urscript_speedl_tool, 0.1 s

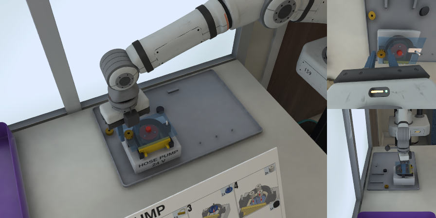R -101 687 520, 0 100 0, 86 0 51, 33. Camera 794, -1 75 66, 100 1 0

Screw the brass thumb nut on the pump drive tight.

speedl(in_tool([0.000, 0.000, 0.000, 0.01, 0.00, -2.00]), a=5)
rq_move(179)
